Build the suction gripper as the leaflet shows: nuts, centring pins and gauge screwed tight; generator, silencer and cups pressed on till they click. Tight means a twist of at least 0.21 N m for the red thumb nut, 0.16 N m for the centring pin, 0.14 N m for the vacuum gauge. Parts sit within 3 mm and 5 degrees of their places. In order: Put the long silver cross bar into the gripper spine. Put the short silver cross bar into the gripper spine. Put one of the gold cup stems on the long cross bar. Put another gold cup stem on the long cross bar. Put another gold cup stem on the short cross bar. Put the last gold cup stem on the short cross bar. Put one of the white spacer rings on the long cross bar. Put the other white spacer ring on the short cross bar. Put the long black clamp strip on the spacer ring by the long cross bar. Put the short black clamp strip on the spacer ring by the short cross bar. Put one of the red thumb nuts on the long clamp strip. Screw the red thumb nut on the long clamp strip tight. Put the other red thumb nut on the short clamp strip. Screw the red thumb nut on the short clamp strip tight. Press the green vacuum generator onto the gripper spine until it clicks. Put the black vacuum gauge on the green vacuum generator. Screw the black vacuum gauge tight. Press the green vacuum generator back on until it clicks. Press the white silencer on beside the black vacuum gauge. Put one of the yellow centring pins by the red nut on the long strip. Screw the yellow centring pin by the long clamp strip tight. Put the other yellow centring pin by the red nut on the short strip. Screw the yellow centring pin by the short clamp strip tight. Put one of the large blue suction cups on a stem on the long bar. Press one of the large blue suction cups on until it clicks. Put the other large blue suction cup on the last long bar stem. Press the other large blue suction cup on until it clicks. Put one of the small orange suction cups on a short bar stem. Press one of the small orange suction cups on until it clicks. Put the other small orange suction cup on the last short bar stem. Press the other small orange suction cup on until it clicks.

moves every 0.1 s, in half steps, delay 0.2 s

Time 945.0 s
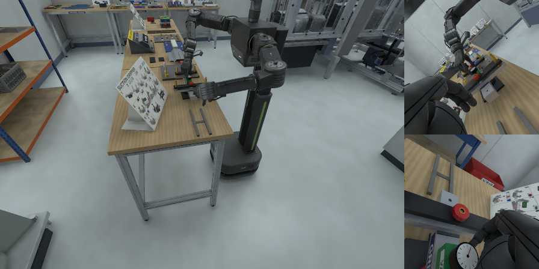C542 R480644554503600499471500404025t511513605i515564606m505538557r492535552l482534548e489573647 L503630461492594533522534409052t513493605i520429606m506428605r491466555l482467550e579585442

Rt495509499i505491499
Rt504512500i497490499
Rt508512500i493489498
Rt509507500
Rt509506500i494491498
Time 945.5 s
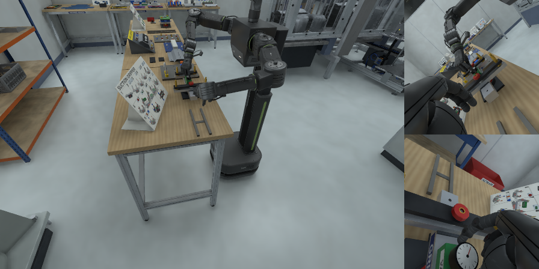C542 R480644554503600499471500404010t497524605i529556605m505538557r492535552l482534548e489573647 L503630461493594533522534409052t513493605i520429606m506428605r491466555l482467550e579585442

Rt510505500i494492498
Rt510505499i492492497
Rt511506498i491492497
Rt512506498i491492497
Rt512508498i493491497
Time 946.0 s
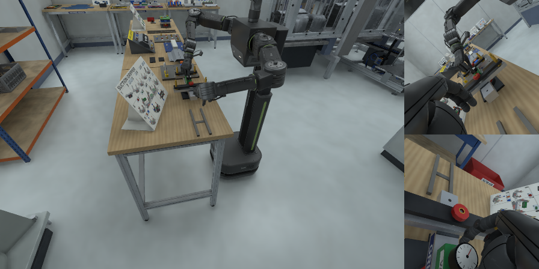C542 R480644554503600499471500404014t501522605i524558606m505538557r492535552l482534548e489573647 L503630461493594533522534409052t513493605i520429606m506428605r491466555l482467550e579585442

Rt511509498i494490498
Rt509510498
Rt504499500i497500500
Rt503496500i499503500
Rt501495500i499504500
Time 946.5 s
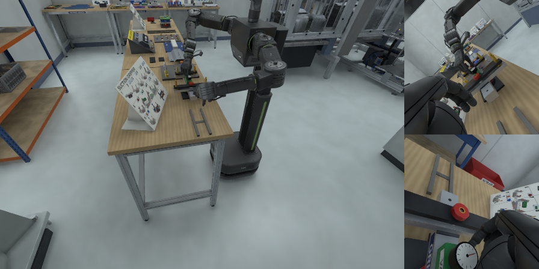C542 R480644555503600499471500404018t513518605i512561605m505538557r492535552l482534548e489573647 L503630461493594533522534409052t513493605i520429606m506428605r491466555l482467550e579585442

Rt496497500i503503500
Rt488500500i510500500
Rt483504500i516496500
Rt484507499i516493500
Rt492509499i509492499
